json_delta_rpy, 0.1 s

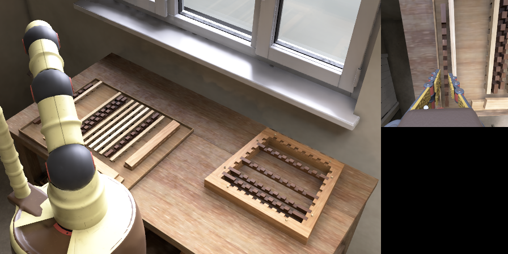R 473 641 75, 0 -1 -100, -4 -100 1, 20. Base. Camera -485 -761 1388, 59 43 -68, 58 -81 0

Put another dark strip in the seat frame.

{"arm": {"position": {"x": 0.1, "y": 0.2, "z": -5.0}}}
